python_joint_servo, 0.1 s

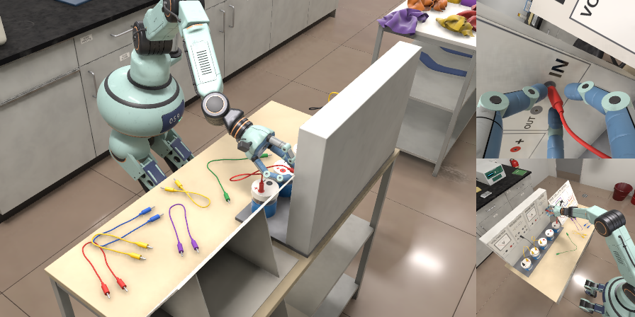R joints 38 39 78 114 35 60, 678 -395 216, 93 -11 -34, -33 11 -94, 23, tips 0 -19 147, 17 10 146, -17 10 146. Torso joints 205. Base. Camera 1004 -1303 984, -37 70 -61, 88 48 2
arm.servo_j([0.669, 0.688, 1.363, 1.995, 0.606, 1.056])
arm.gripper.move(0.023)
arm.move_thumb(0.000, -0.019, 0.147)
arm.move_index(0.017, 0.010, 0.146)
arm.move_middle(-0.017, 0.010, 0.146)
torso.move(0.205)
base.move(0.000, 0.000, 0.000)

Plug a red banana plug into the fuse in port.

arm.servo_j([0.667, 0.691, 1.356, 1.990, 0.603, 1.063])
arm.gripper.move(0.013)
arm.move_thumb(0.000, -0.014, 0.146)
arm.move_index(0.012, 0.007, 0.145)
arm.move_middle(-0.011, 0.006, 0.145)
